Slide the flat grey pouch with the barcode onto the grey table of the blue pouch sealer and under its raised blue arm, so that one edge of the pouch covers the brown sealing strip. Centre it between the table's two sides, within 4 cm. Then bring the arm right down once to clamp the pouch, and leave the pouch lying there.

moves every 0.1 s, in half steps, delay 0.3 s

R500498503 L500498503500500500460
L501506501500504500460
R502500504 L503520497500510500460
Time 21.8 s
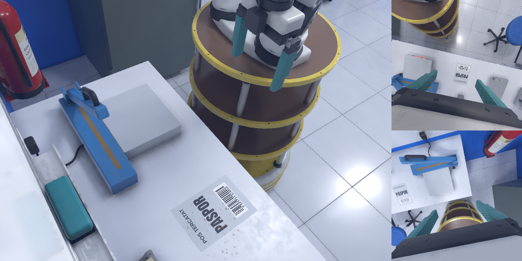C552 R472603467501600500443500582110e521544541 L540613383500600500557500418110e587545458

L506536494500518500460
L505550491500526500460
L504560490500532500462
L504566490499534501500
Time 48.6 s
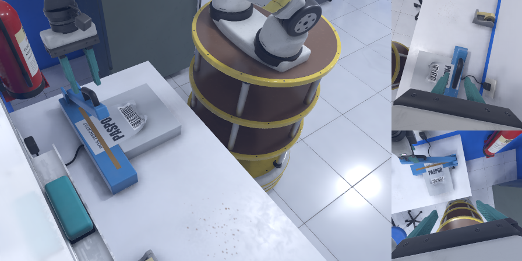C552 R472603467501600501443500582110e521544541 L445642405512597481418499443048e518584447

L566456549522500515500
L552468538516500512500
L535478525512500508500
L517490514
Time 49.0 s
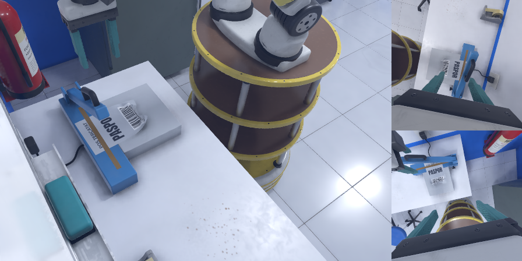C552 R472603468501600501443500582110e521544541 L458631414502600496418499443069e538566447

hold
hold
hold
L503498503
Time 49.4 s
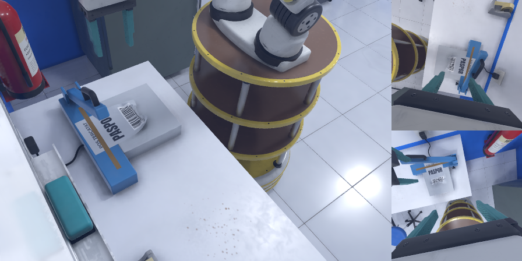C552 R472603467501600501443500582110e521544541 L461629417499600499418499443069e545561447

hold
hold
hold
hold
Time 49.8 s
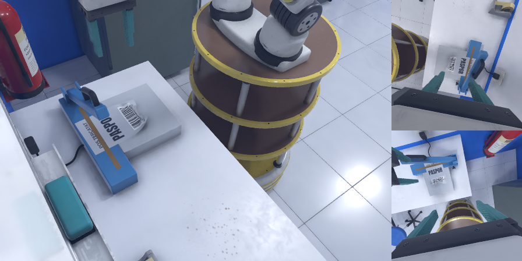C552 R472603467501600501443500582110e521544541 L461629417500600499418499443069e545561447

hold
hold
hold
hold
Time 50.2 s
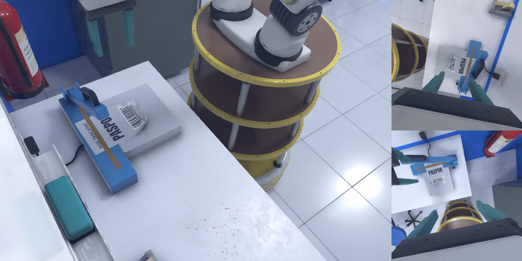C552 R472603467501600501443500582110e521544541 L461629417500600499418499443069e545561447

done
